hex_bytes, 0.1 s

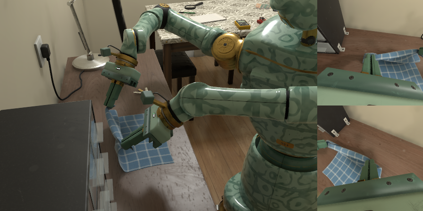R -170 496 787, -39 72 -58, -82 1 57, 2. L -100 497 598, -81 58 -1, 0 1 100, 2. Camera 1388, -2 54 84, 100 4 0

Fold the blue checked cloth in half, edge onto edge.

83A8368307F280D7FBF92800800800800800800FB0
